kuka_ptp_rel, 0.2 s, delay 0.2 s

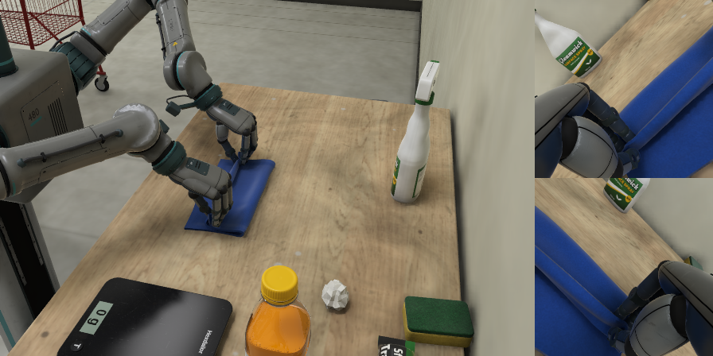R joints 127 55 63 120 54 70 -137, 542 -121 909, 9 2 -100, 99 15 9, 2, tips 15 36 122, 21 54 121, 3 52 125, -13 52 120, -29 54 107. L joints 138 40 52 120 -87 -62 93, 535 68 908, 11 -1 -99, -99 13 -11, 2, tips 15 -36 122, 21 -55 121, 3 -53 124, -13 -52 120, -29 -56 107. Torso joints 662. Camera 805 -831 1529, -18 79 -58, 97 23 0

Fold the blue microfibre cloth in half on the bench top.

R: PTP_REL {A1 0.31, A2 0.36, A3 0.00, A4 0.31, A5 0.14, A6 0.21, A7 -0.23}
R: GRIP(41.0)
R: SET_index({index_x 0.2, index_y 0.6, index_z 0.7})
R: SET_middle({middle_x -0.2, middle_y 4.2, middle_z -0.2})
R: SET_ring({ring_x 0.4, ring_y 1.5, ring_z 0.4})
R: SET_little({little_x 0.3, little_y 2.0, little_z -0.6})
L: PTP_REL {A1 0.33, A2 -0.10, A3 0.10, A4 0.19, A5 0.39, A6 -0.22, A7 0.15}
L: GRIP(40.3)
L: SET_thumb({thumb_x 0.0, thumb_y 0.6, thumb_z 0.1})
L: SET_index({index_x 0.3, index_y -4.4, index_z -0.3})
L: SET_middle({middle_x -0.3, middle_y -3.7, middle_z 0.0})
L: SET_ring({ring_x 0.4, ring_y -2.3, ring_z -0.4})
L: SET_little({little_x 1.6, little_y -5.0, little_z -0.6})
